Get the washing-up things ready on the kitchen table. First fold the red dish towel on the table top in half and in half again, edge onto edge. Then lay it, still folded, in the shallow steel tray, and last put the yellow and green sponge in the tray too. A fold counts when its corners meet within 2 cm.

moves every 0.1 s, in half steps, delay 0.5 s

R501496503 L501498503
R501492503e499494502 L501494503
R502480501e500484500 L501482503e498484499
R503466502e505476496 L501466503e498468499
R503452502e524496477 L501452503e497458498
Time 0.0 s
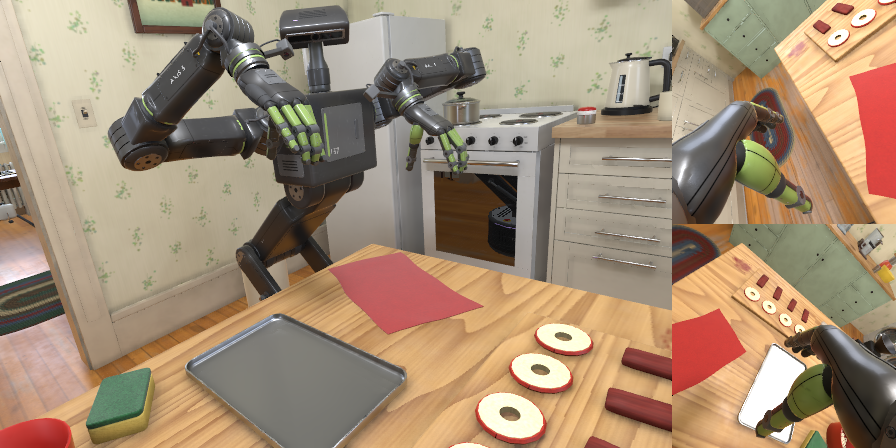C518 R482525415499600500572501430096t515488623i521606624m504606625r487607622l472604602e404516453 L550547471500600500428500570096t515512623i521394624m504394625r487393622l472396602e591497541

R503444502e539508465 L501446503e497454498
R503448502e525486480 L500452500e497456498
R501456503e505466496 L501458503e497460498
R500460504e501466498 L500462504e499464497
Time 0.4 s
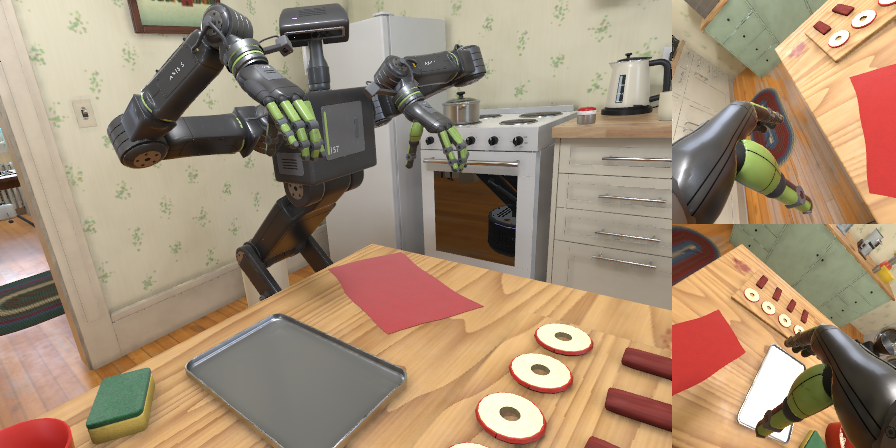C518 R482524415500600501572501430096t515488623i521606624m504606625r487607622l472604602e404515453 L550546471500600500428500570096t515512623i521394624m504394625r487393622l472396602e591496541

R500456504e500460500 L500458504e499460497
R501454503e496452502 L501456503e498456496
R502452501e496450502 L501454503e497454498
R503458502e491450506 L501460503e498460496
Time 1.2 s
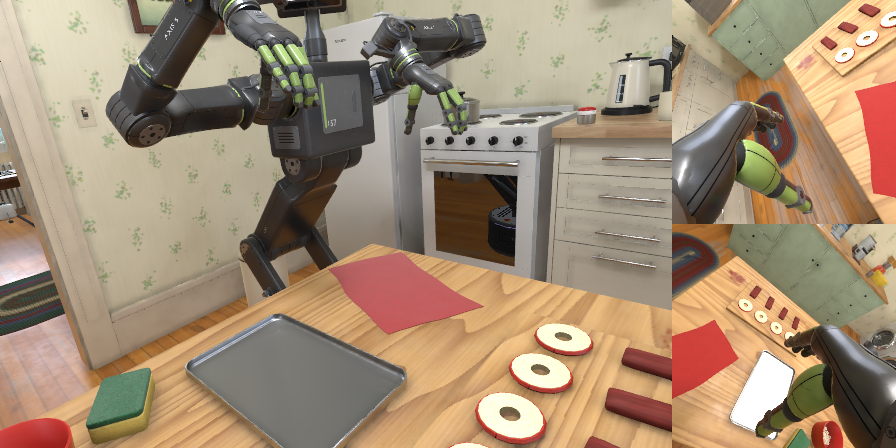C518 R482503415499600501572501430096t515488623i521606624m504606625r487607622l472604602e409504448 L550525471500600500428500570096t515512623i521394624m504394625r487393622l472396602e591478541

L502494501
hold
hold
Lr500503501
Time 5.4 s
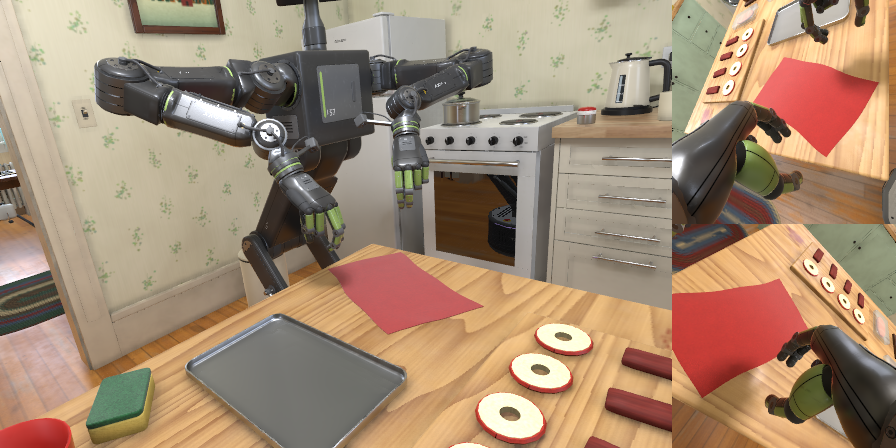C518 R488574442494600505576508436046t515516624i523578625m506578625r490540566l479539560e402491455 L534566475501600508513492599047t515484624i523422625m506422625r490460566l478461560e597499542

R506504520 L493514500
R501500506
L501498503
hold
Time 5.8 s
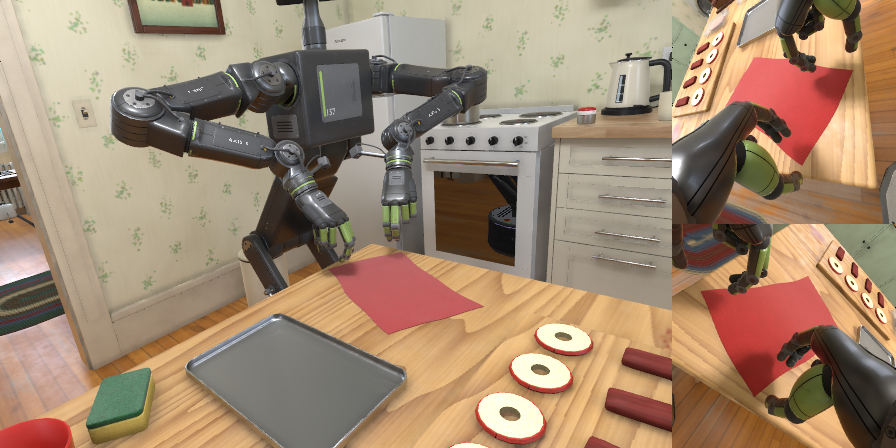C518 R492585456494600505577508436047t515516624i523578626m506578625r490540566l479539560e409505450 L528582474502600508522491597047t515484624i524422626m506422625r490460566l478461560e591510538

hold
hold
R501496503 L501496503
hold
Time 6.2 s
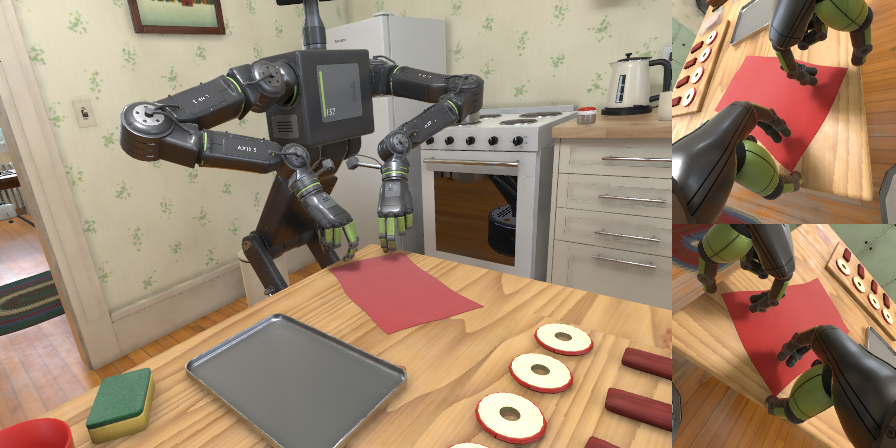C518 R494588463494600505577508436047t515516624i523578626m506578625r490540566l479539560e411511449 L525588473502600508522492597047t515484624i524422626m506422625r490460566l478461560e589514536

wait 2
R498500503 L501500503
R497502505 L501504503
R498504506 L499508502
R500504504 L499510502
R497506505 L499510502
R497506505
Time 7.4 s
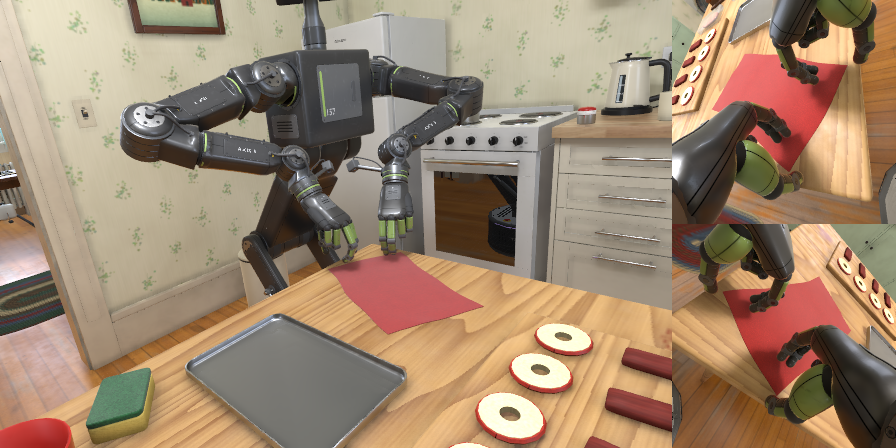C518 R493589463494600505577508436047t515516624i523578626m506578625r490540566l479539560e411511449 L525590473502600508522492597047t515484624i524422626m506422625r490460566l478461560e589515537

R501506503 L501508503
R501508503 L499508502
R499508502 L499508502
R499506502 L501506503
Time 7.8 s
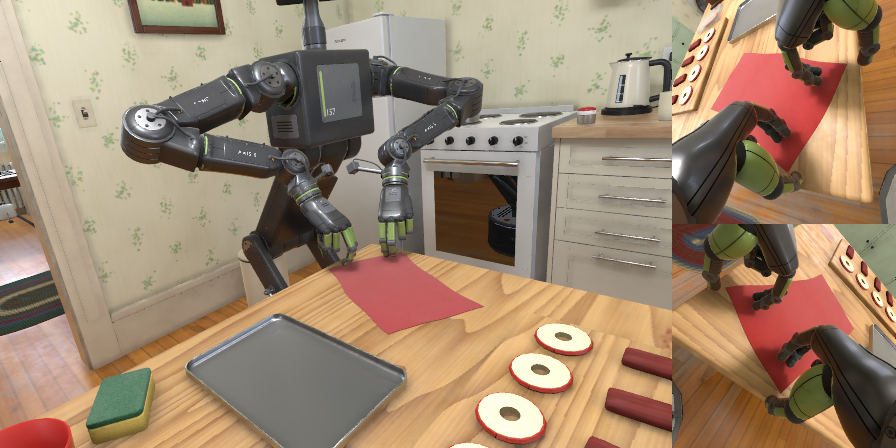C518 R493591464494600505577508436047t515516624i523578626m506578625r490540566l479539560e411512450 L525591473502600508522492597047t515484624i524422626m506422625r490460566l478461560e588516537

R501494503 L501498503
hold
L501498503
L501498503
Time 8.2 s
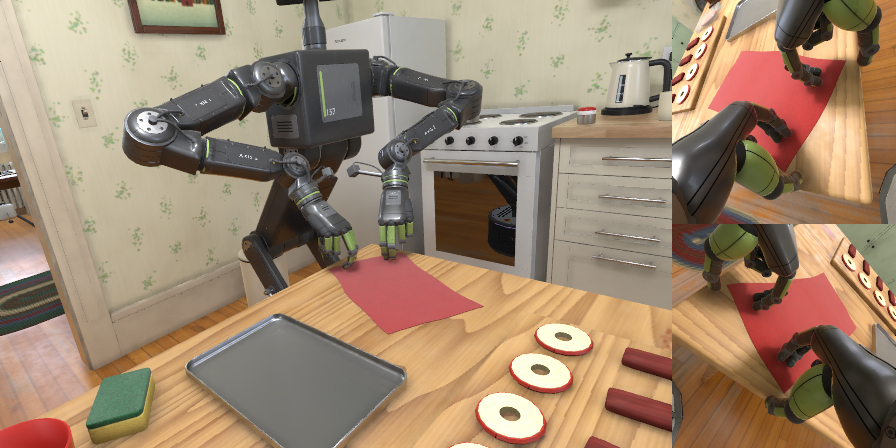C518 R493593464494600505577508436047t515516624i523578626m506578625r490540566l479539560e411514450 L525593473502600508522492597046t515484624i523423625m506422625r490460566l478461560e588517537

Li501499500
hold
R499498502
R499500502503498499500
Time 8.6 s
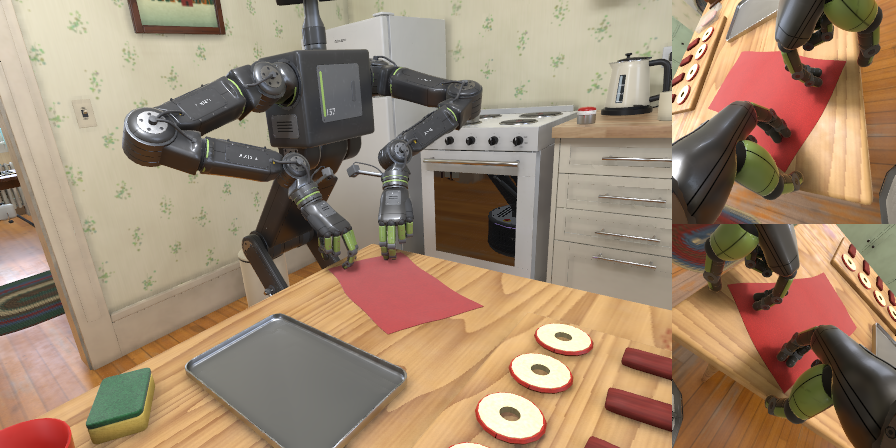C518 R493593464494600505577508436047t515516624i523578626m506578625r490540566l479539560e411514450 L525593473502600508522492597046t515484624i523423626m506422625r490460566l478461560e588517537

R499504502
R500506500
R499506502
R499498502
hold
R501498503 Li499500499
hold
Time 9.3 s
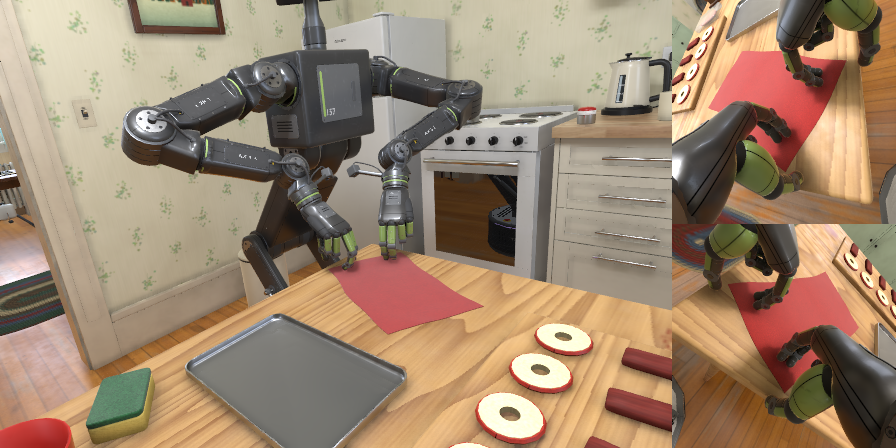C518 R493593464494600506577509437047t515516624i523578626m506578625r490540566l479539560e411513450 L525593473502600508522492597047t515484624i524422625m506422625r490460566l478461560e588517537

Li499500500
hold
L501498503
R501502503497502501500 L501500503i501500500
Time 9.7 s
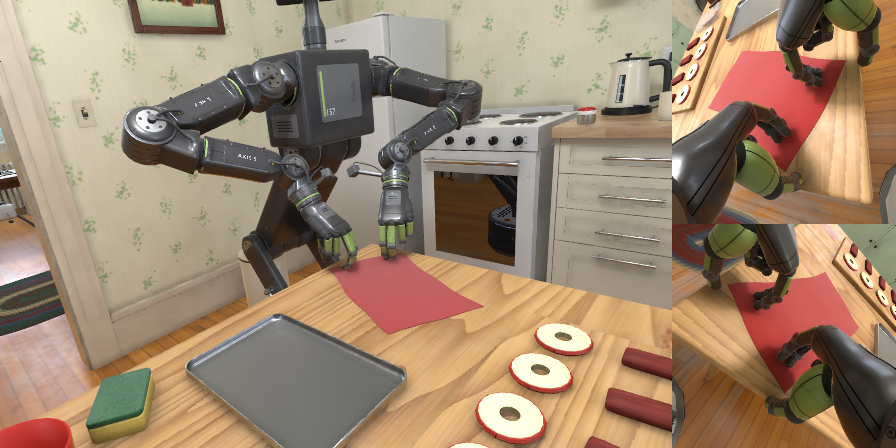C518 R493593464494600506577508437046t515516624i523578626m506577625r490540566l479539560e411513450 L525593473502600508522492597047t515484624i524422625m506422625r490460566l478461560e588517537

R498502503497500501500 L498502506500498500500
R493502503499490502500 L493502515500490500500
R491502504500482500500 L485500524500482500500
R488502504500478500500i501500499 L479500529500476500500
R488502504501476503500 L476500530500474500500
R489502502501474503500i501499500 L476502530500474500500
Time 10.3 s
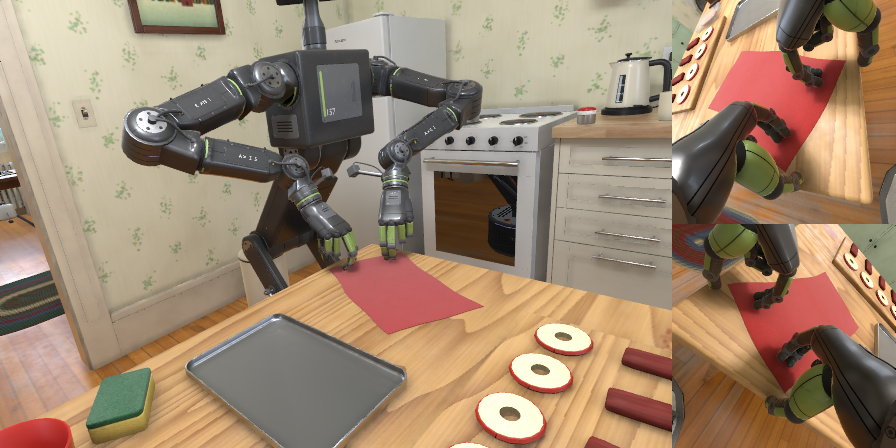C518 R493594464494600505577508437046t515516624i523577625m506577625r490540566l479539560e411514450 L525593473502600508522492597047t515484624i523422625m506422625r490460566l478461560e588517537

R490500501500472500500 L474500529500474500500i500500501
R489500502500472500500 L473500530502474501500
R491500504502472501500i500499500 L472500529502472501500m500501501e473522487
R493500503502472501500 L472502529501470498500i500502500e467528488
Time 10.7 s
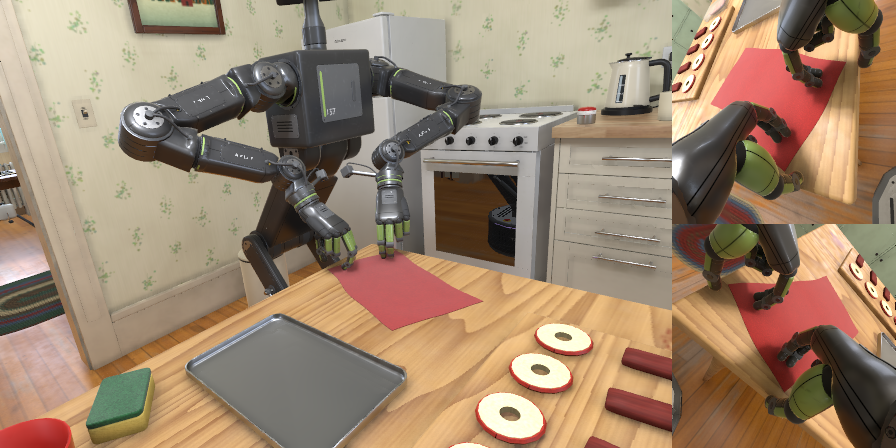C518 R492594464494600504583507445047t515516624i524579625m506577625r490540566l479539560e410510450 L522593476501600507511492599047t515484624i524422625m506422625r490460566l478461560e587521538

R491502504499476497500 L473504528497476498500e467544500
R488504507496486488500i499499501 L479506525488488497500m500500499e477548514
R485508509494496480500m500501501 L484508521480496494500e484544518
R482508513495500475500 L487510520478500493500e485544524
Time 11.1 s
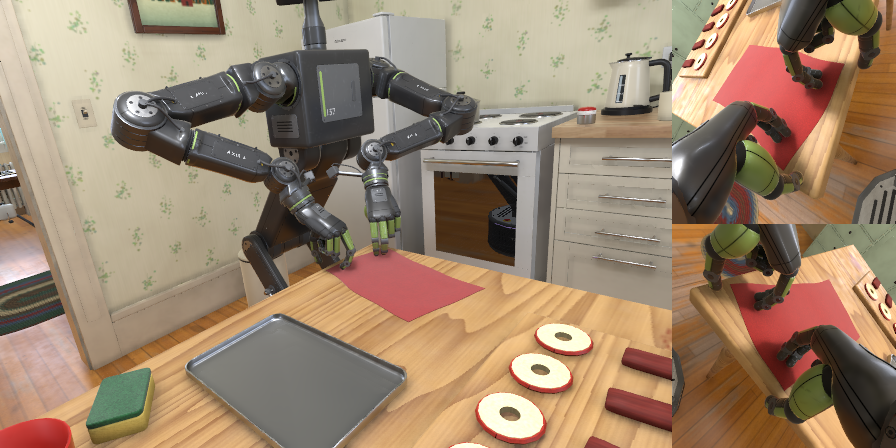C518 R490594464493600502592507463047t515516624i524578625m506578625r490540566l479539560e407505451 L517593482499600507491493599047t515484624i524421626m506422625r490460566l478461560e584527538

R482510513495500475500 L489510517478500493500e486542526
R485510512495500478500m500499500 L490510515478500493500i500502499
R485510512496500476500i500499499 L491510513475500494500
R486512510496500473500 L490510515472502492500e484540528
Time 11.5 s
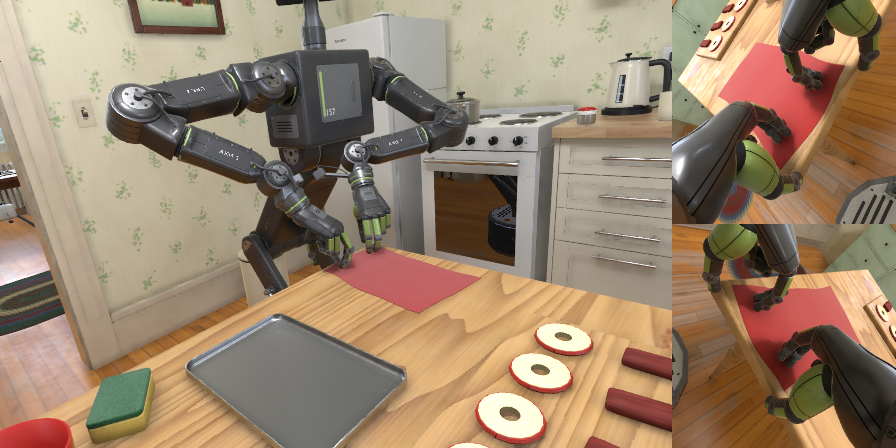C518 R488594464495600501597505478047t515516624i524578625m506577625r490540566l479539560e406502452 L512593486499600504475496597047t515484624i524422626m506422626r490460566l478461560e578535538

R488512511495500471500i500499499 L490510515470502491500m500500501e481554545
R487512513494500468500 L490512515468500491500e477558554
R489514514494500465500m500497499 L491514513465500492500i500500501m500501501e476556560
R491514511492500464500 L494514510463500491500i500499500e474554564
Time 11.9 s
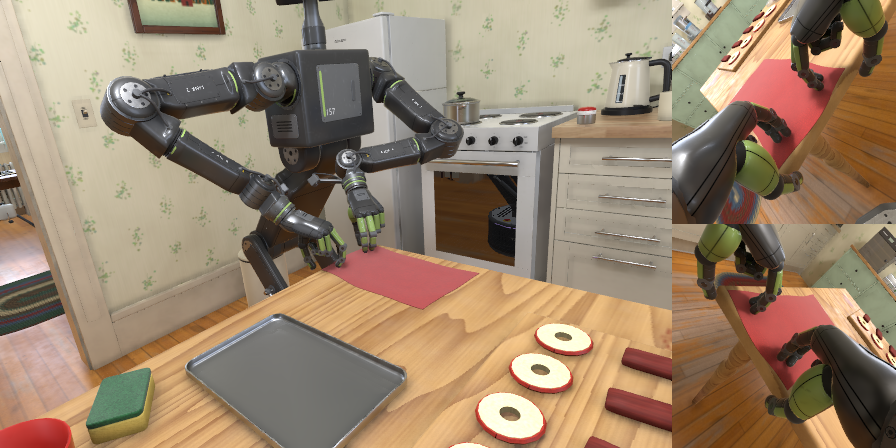C518 R486595466515599495596484479048t515516624i523578626m506579626r490540566l479539560e404499453 L510595489504599485475515595047t515484624i524422626m506422625r490460566l478461560e576543543

R495512508492498464500m501497499 L495514508464500489500i500499500e473546561
R497504505496498476500i501499501 L496506507477500492500m500502499e481532545
R500496504m500498500 L500498504m500503499e492516528
Rm500499500 Le499506513
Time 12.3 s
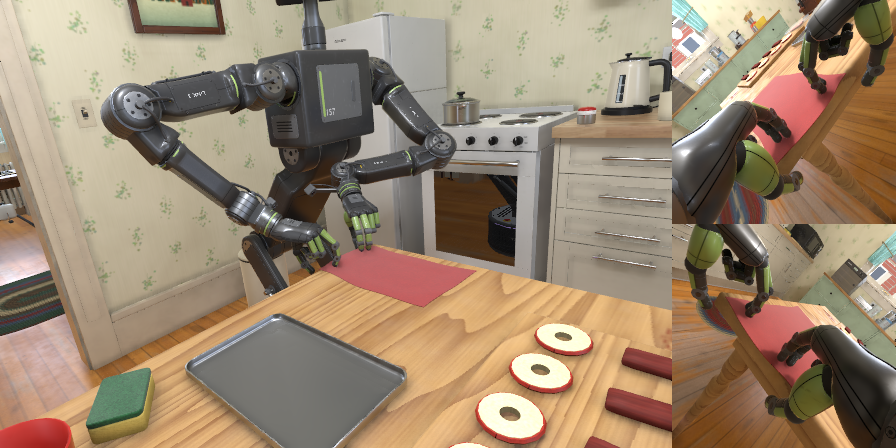C518 R484597468536593491591463480047t515516624i523577625m506580626r490540566l479539560e404502453 L508596491509593464476537590047t515484624i524423625m506421625r490460566l478461560e572552551

Ri500501500m499501501 L502496501m501500500
R503498499 Lm500499500
hold
hold
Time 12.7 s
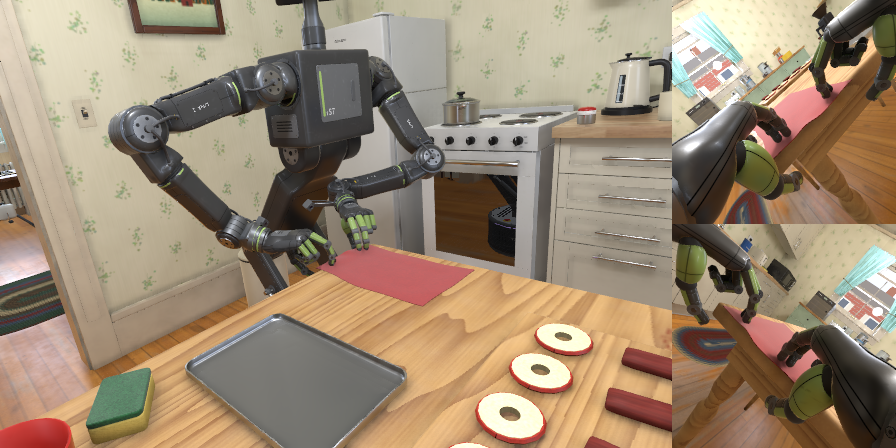C518 R483599470557581487579441483046t515516624i524577625m507577625r490540566l479539560e405511454 L507598491515581444479558579047t515484624i524422625m506421626r490460566l478461560e567562563

hold
L503500499
R503498499
hold
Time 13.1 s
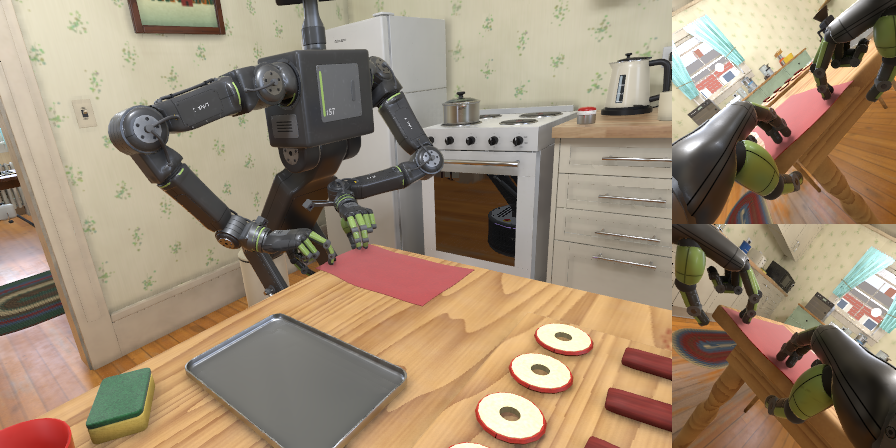C518 R483598470557581487579441483047t515516624i524578626m506577626r490540566l479539560e405511454 L507597492515581443479559578047t515484624i524422625m506423625r490460566l478461560e567562564

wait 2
R502504501 L501504498499502502500
R502508501 L501510498e496508514
R502506501 L501508503e492512521
R502504501500500500500i499499500 L498506506500500500500e490512520
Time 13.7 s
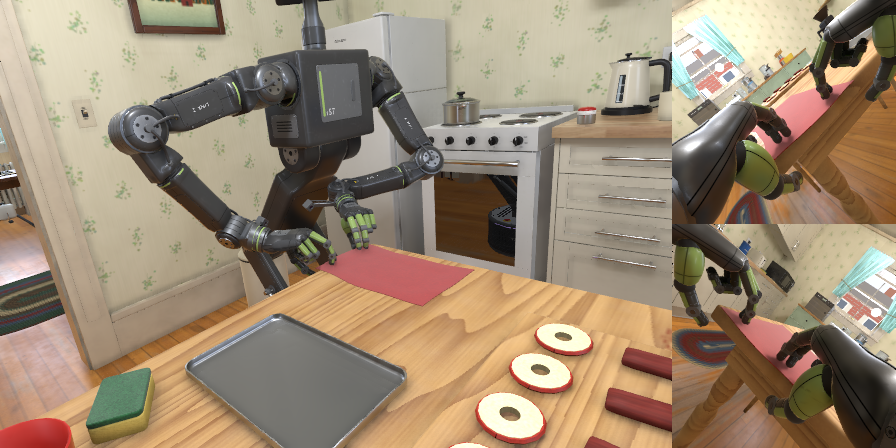C518 R483598469557581487579441483047t515516624i524578626m506577626r490540566l479539560e405510454 L507598491515581443479559578047t515484624i524422625m506423625r490460566l478461560e567562564

L497504505
R502502501 L496502507i500502500
R502498501 L497498505i500503500m500503500
R502494501i500498499m501499499 L499494502
L504494498m501503500
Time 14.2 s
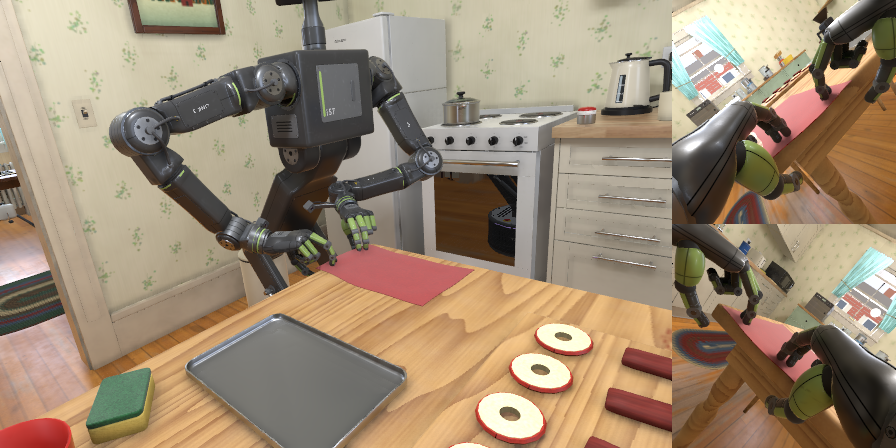C518 R483599469558581487579441483048t515516624i524579626m506578626r490540566l479539560e405511454 L507599491514581442480559578048t515484624i524421625m506421625r490460566l478461560e566563567

R502494501 L509494494
Ri500501500 Lm501500500
Rm500500501 Li500499500m500499500
Ri500501501 Lm499499500
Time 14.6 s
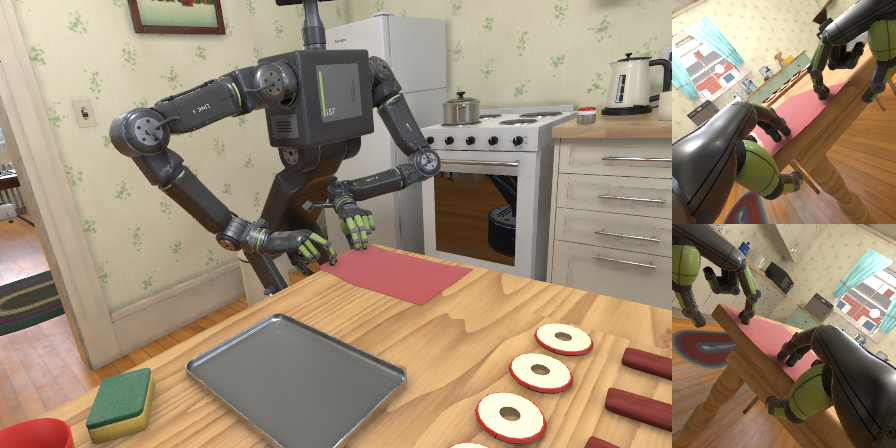C518 R483599469558580487579441483048t515516624i523579626m506578626r490540566l479539560e405512454 L506598492514580442480559578048t515484624i524421625m506421625r490460566l478461560e566564568

hold
Rt500505500i500495500m500495500 Lt500495500i500505500m500505500
R503498499 L503498499i500505500m500505500
R506496499i500495500m500494500 L502496497501500498500i500505500m500505500
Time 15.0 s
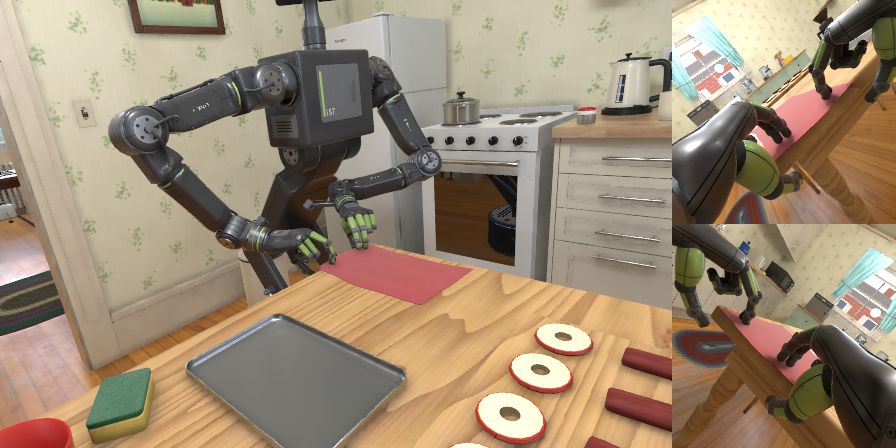C518 R483598469558581487579441483046t515516624i523577625m507577625r490540566l479539560e405511454 L507598491514581443480559578046t515484624i524423625m507423625r490460566l478461560e566564568

R508494498t500503500i500495500m500495500 L502496497t500497500i500505500m500505500
R508494498t500503500i500495500m500495500 L503494495t500497500i500505500m500505500
R507494500t500503500i500495500m500494500 L503494495t500497500i500505500m500505500
R507494500t500504500i500495500m500495500 L503494495t500496500i500505500m500505500
R507494500i500495500m500494500 L503494495i500505500m500505500
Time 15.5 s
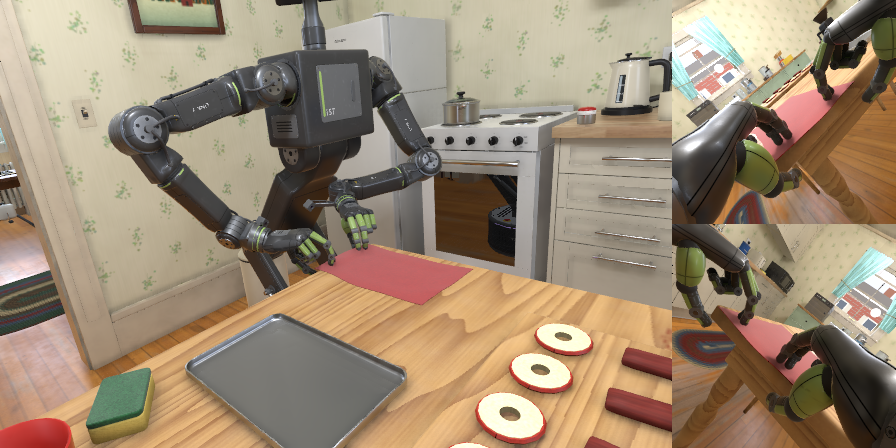C518 R483598469558581487579441483038t515520624i523573625m507573625r490540566l479539560e405511454 L507597491514581443480559578038t515480624i524427625m506427625r490460566l478461560e566564568

R507494500t500504500i500495500m500494500 L504494493t500496500i500505500m500506500
R507492500t500504500i500495500m499494500 L503494492t500496500i500505500m500506500
R507492500t500504500i500495500m499494499 L502492494t500496500i500505500m500506500
R507490500t500504500i500495500m500494499 L502490497t500496500i500505500m500506500
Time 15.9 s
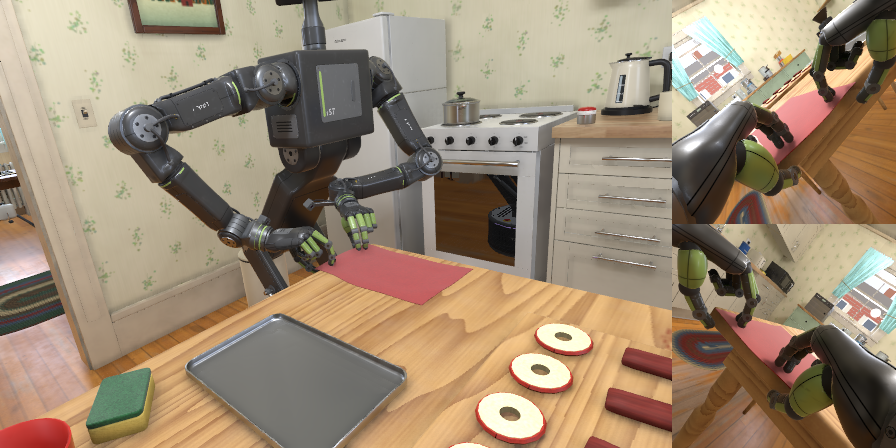C518 R485597469558581487579441483029t515523624i523567625m507567626r490540566l479539560e405510454 L507597490515581443480559578030t515477624i524433625m506432626r490460566l478461560e566564567

R506488499t499504500i500495500m500495500 L504488498t499496500i500505500m500506500
R506486499t499504500i500495500m500496500 L504486498t499496500i500506500m500506500
R504484500t500504500i500494500m500495500 L502486497t500496500i500506500m500506500
R504484500t500505500i500494500m500495500 L502486497t500501500i500506500m500506500
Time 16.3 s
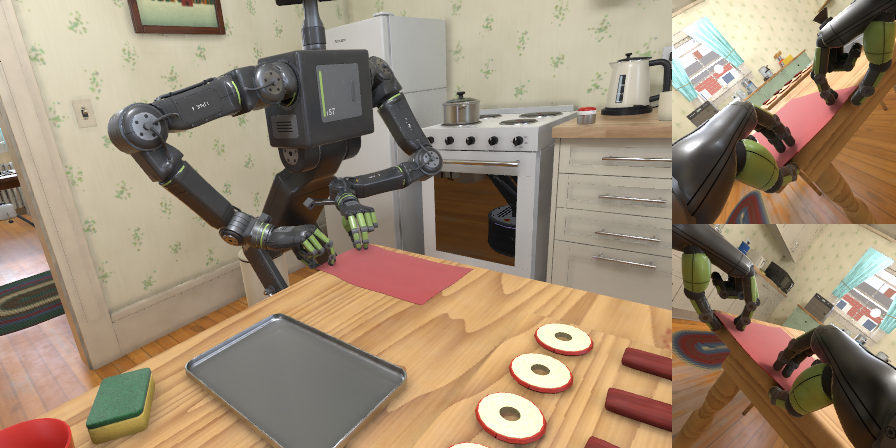C518 R486596469558581487579441483017t516528624i524561625m506559626r490540566l479539560e405510454 L508595488515581443480559578018t515472624i524439625m506439626r490460566l478461560e566563567

R506484499t500505500i500494499m500495500 L503484495t500501500i500506499m500506499e503494488
R509480496501502506500t500505500i500494498m500496500 L507478493506500502500t500495499i499502499m500502499l501500499
R513472491503502514500t500505500 L511472490512500503500t500488498i498503499m499503498r500500498l501500498
R519464486504500517500t500507499 L517466485516500505500t500488497i499502499r500500497l501500497
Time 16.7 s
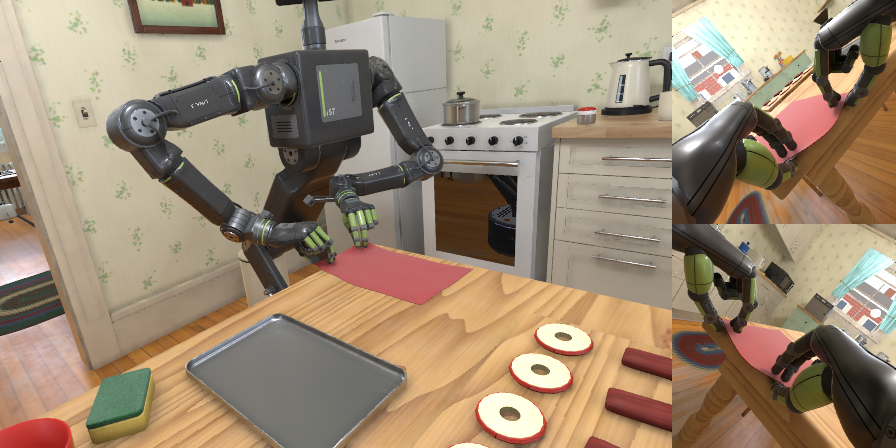C518 R487594468558581487579441483006t515533624i524555626m506553625r490540566l479539560e405508454 L508593488515581443480559578008t515469625i524445626m506447626r490460566l478461560e567563566

R523462482504498519500t500504499i499501500 L523464479518500505500t501489497i499505498m499504498r500500497
R529466476504500519500t501510497i498498499m499494497r500500499l500500499 L529466473520500506500t501488496i499506498m500506497r500500497l500500497
R534470472504500519500t501515495i498495498m499492496r500500497l500500497 L533470471520500506500t501487496r500500497e519474470
R537476469503500521500t502518494i498493498m499490495 L536476466518500505500t501486496i498506498r500500497l500500498e522470469
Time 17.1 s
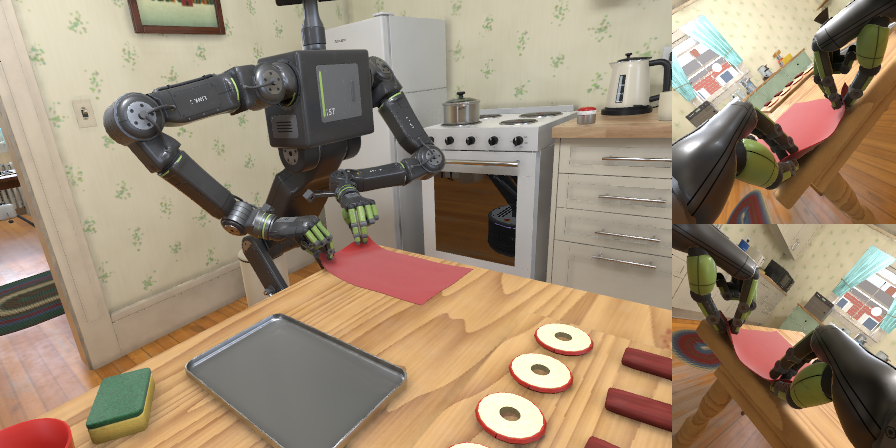C518 R488591468556582487580442482000t515536625i524549625m506549626r490540566l479539560e404505454 L508590486515582444480557579001t515468624i524451625m506453625r490460566l479461560e568562564

R538480470504500519500r500500497l501500497 L537482464518500505500t501484495i498507498m499507497r500500497l501499498
R527486479504500512500r500500497 L525488476512500503500m498508496l501499498
Ri498494498m497491495r500500497l501501498 L510494492t501483495r500499497l500499498
R502498501r500500497l500500498 Ll500500498
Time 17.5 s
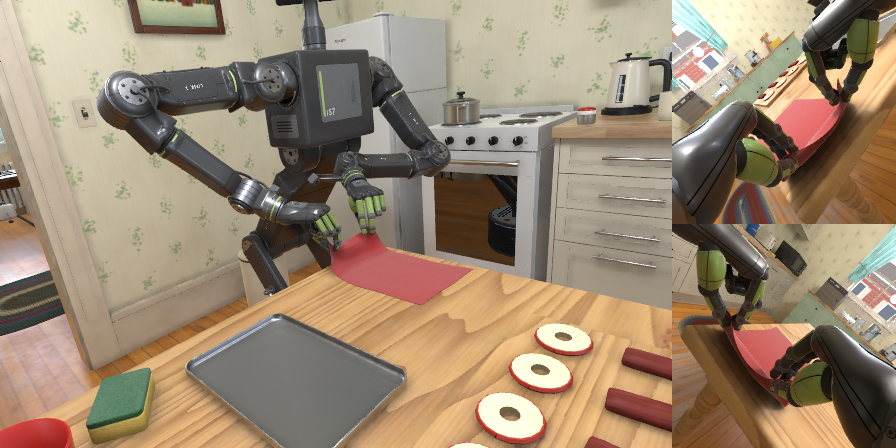C518 R493583463543590490588456480000t515537625i524549625m506549626r490540566l479539559e403496454 L513583482511590458478544587000t515466624i524451625m506452625r490460562l479461556e571559560

R501498503i498494498r500500497l500500498 Ll500499498
Rt502519494l500500498 Lr500499499
Rr500501498l500501498 Ll500499499
Rl500501498 Lr499499499
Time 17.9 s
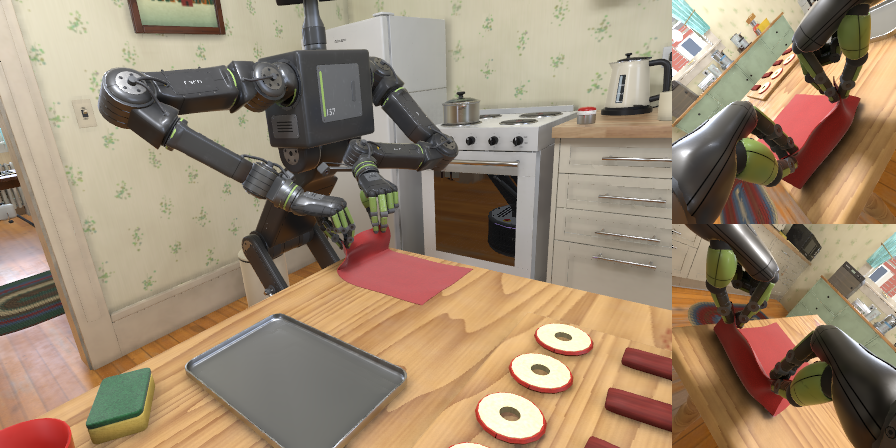C518 R499580457533594493592467480000t515537625i524548625m508549627r490540562l479540556e404495453 L519580476509594468477533591000t515465625i524452625m506452626r490460559l479460553e575553555

Rr499501499 Lr499499499
Rr499501499l500501499 Lr500498499
R497500505498500499500 L498500506497500501500
R487506513496500491500r500501499 L486506517491498499500
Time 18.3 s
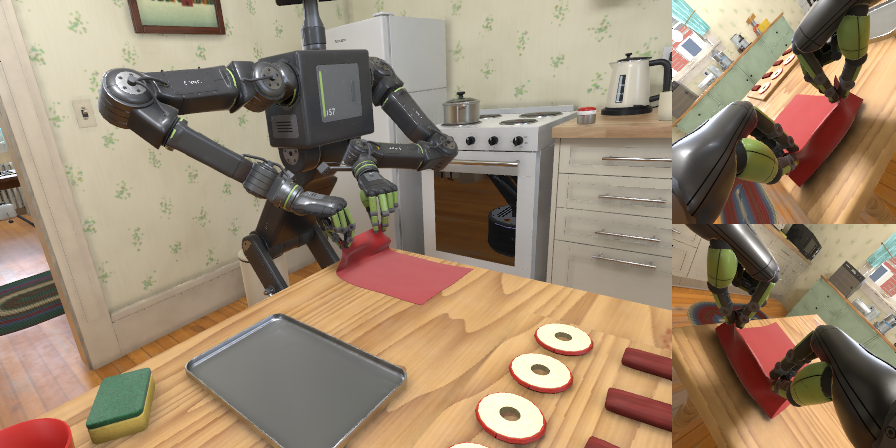C518 R499580457533594493592467479000t515537625i524548625m506549627r491540558l479540553e404495453 L519580476509594467477534591000t517463625i525451625m505455624r490459557l478459551e575553555

R478514524495500482500r500502499 L476512530483498496500
R469520534495500478500 L466518542477498495500e480526528
R463524543496500473500 L462524549474500493500e476528530
R462522545495498475500 L459522550475500494500e473528528
R465518544496498481500 L461518546482500495500e473526523
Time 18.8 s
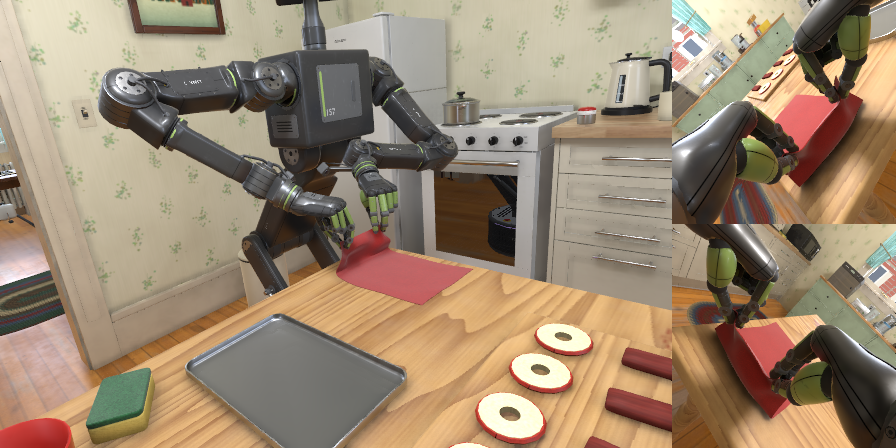C518 R498581458534594492592465480000t515537625i524548625m506549627r490541557l478542551e404495453 L519580476509594466477535591000t517463625i525451625m505455624r490457556l478458551e575553556

R470512536498500489500i498493497 L466512538488500497500e475520517
R478508527499500494500 L476508530494500498500e481514511
R492496512499500502500 L492498512502500501500
R507486497501500510500 L508486495510500504500
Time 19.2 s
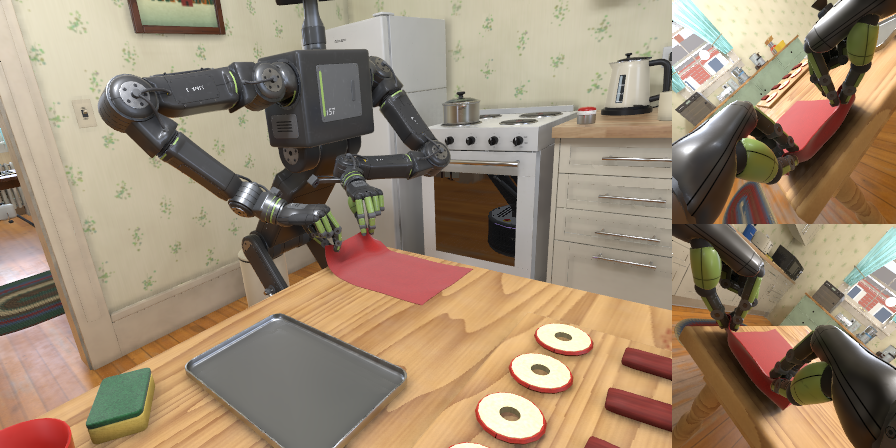C518 R492585465549586489584449481000t515537625i524548625m506549627r490543556l478542551e404498453 L511584485513586451478551583000t517463625i525451625m505455624r490457556l478458551e571559561

R523476482504500519500 L523476479518500505500
R533470474507500523500 L532472468523500505500
R537470469505500525500 L537472464525500506500
R537476469504500527500 L537476464525500506500e522474469
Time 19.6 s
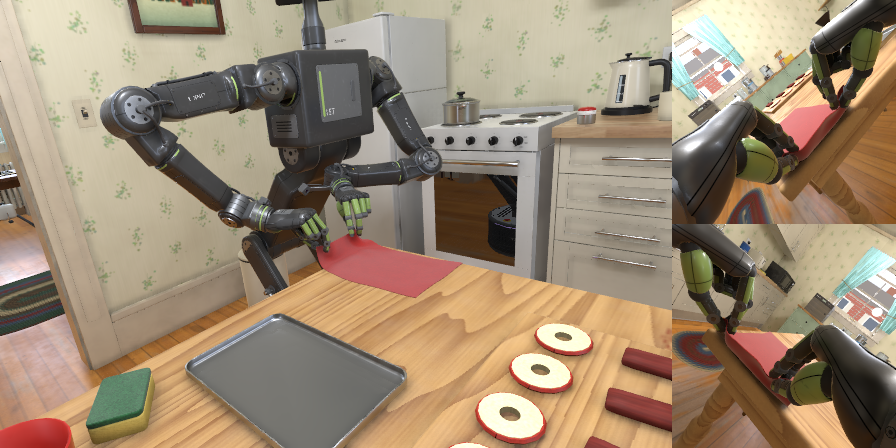C518 R486587472556582488580443482000t515537625i525548625m506549627r490543556l478542551e404502454 L505587492514582445479557579000t517463625i525451625m505455624r490457556l478458551e566563565

R534480472505500525500 L535480468523500508500e520474468
R529484476504500519500 L530484472520500506500
R526486481504500517500 L525488476518500505500
R525488480504500517500 L521490478517500504500
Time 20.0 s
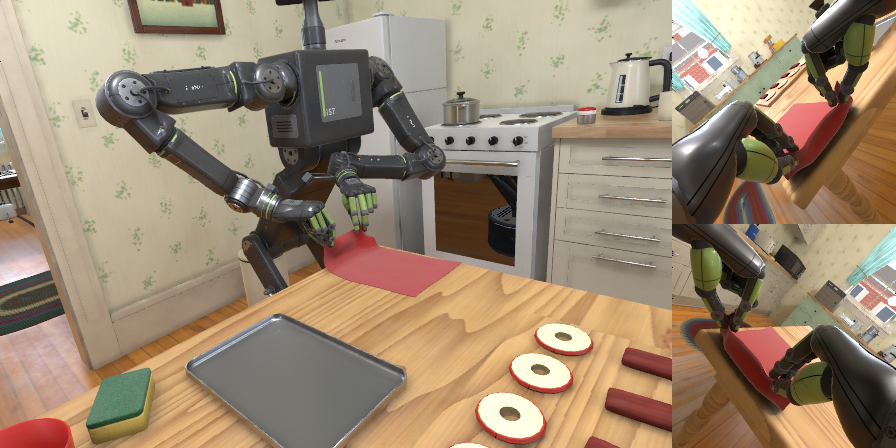C518 R489583468546588490586453481000t515537625i525548625m506549627r490543556l478542551e403496454 L509583488512588454477547585000t517463625i525451625m505455624r490457556l478458551e568561563

R519492486503500514500 L518492483512500503500
R510496495502500508500 L510494492
L503498499502500501500
hold
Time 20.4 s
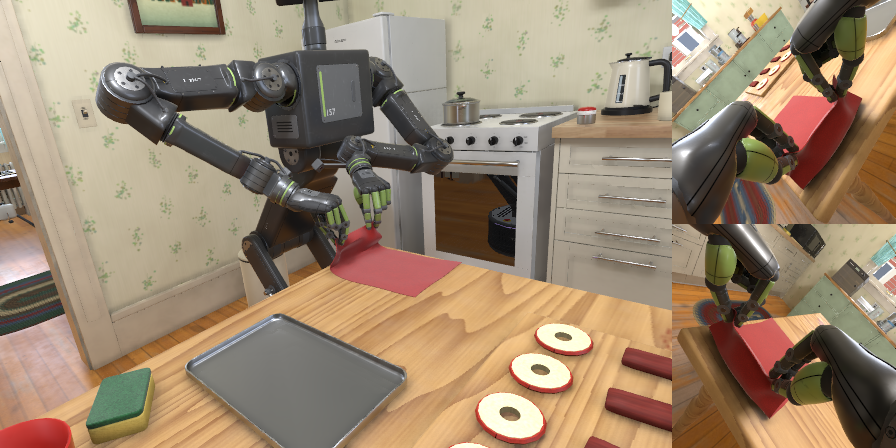C518 R496580461529596493593470480000t515538625i525548625m506549627r490543556l478542551e403493454 L516579481507596472475529592000t517463625i525451625m505455624r490457556l478458551e572556557

L501498503
hold
hold
L501498503
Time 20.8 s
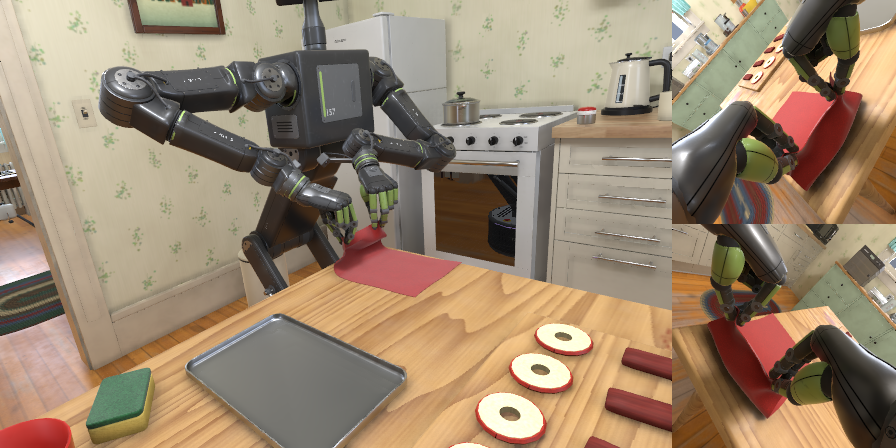C518 R499578459521598495595478479000t515538625i525548625m506549627r490543556l478542551e404494453 L519578478506598479475522594000t517463624i525451625m505455624r490457556l478458551e573554554

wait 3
Le519474481
Le535448463
Le538436455
Le531432456
Le526430455
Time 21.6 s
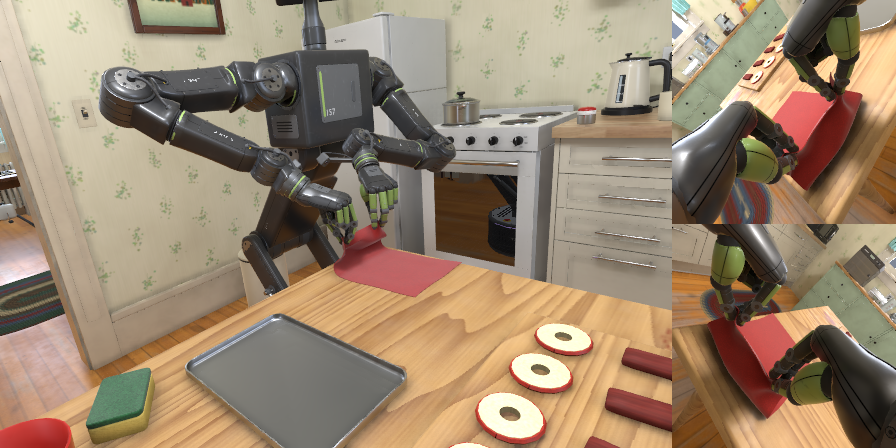C518 R499579459521598495595478479000t515538625i525548625m506549627r490543556l478542551e404495453 L519578478505598479475521594000t517463624i525451625m505455624r490457556l478458551e573554554

Le519428455
L501496503e514426456
Le506424457
Le502418456
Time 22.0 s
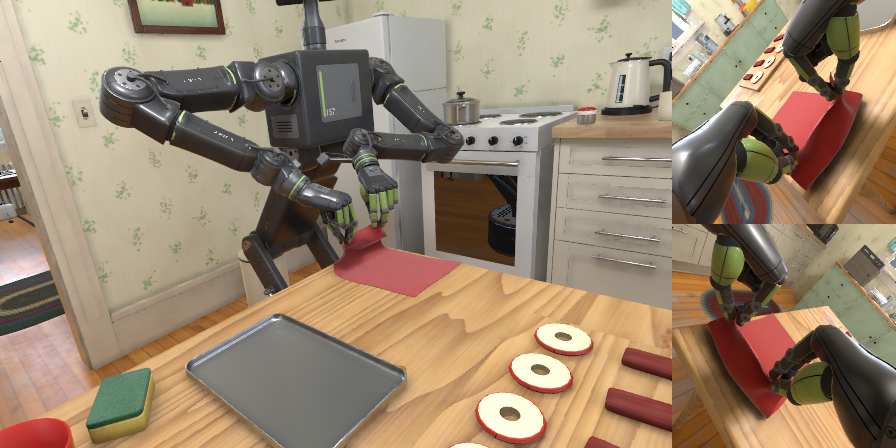C518 R499579459521598495595478479000t515538625i525548625m506549627r490543556l478542551e404495453 L519578478506598479475522594000t517463624i525451625m505455624r490457556l478458551e578545548

R502498501 L502498501e495420459
R510496492500502504500 L510496495506500502500e503448481
R520494487501502513500 L521496485514502504500e512478503
R529494485503502518500 L529496481518502505500e518482509
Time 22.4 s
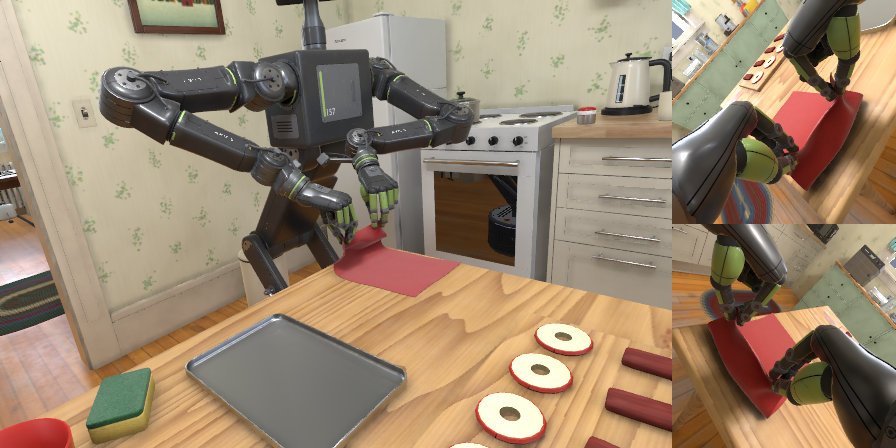C518 R499578459521598495595478479000t515538625i525548625m506549627r490543556l478542551e404494453 L519578478506598479475522594000t517463624i525451625m505455624r490457556l478458551e583530539

R532494483504500519500 L533494478518502505500e515478507
R539498475507502523500e527572487 L541496469522504507500e518472509
R547498468510504525500e543586485 L550496459524504511500e519470507
R548500462512502522500e554580482 L553500453520502513500e515478510
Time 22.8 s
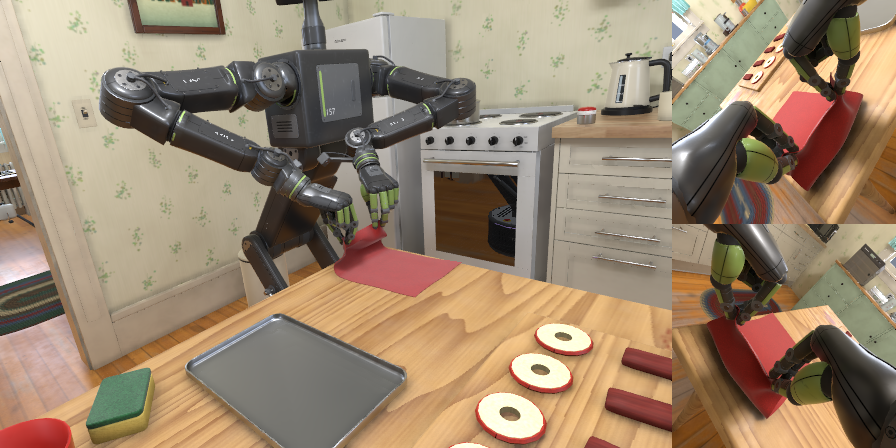C518 R500578458520598495595480478000t515538625i525548625m506549627r490543556l478542551e405495453 L520578478505598481475520595000t517463624i525451625m505455624r490457556l478458551e583515531

R551500457514500516500 L552504455515502514500e510486506
R549510457515500517500 L549512457516502515500e503496502
R546520458520500520500 L547520459520500520500
R541526462524500522500 L543526463523500524500
